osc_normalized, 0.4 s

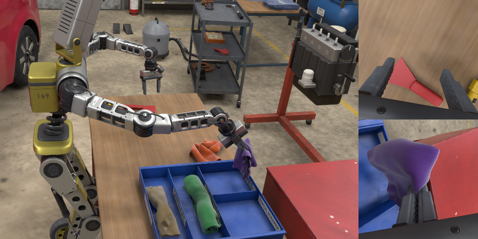R 730 -372 200, 65 0 -76, 76 1 65, 4. L 458 294 152, 4 -17 -99, -97 -26 0, 70. Base. Camera 67 -1705 1130, 24 84 -49, 97 -23 7

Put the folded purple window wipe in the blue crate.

[0.036, 0.000, -0.168, 0.005, -0.009, 0.000, 1.00, 0.000, 0.000, 0.000, 0.000, 0.000, 0.000, -0.26, 0.000, 0.000, 0.000]
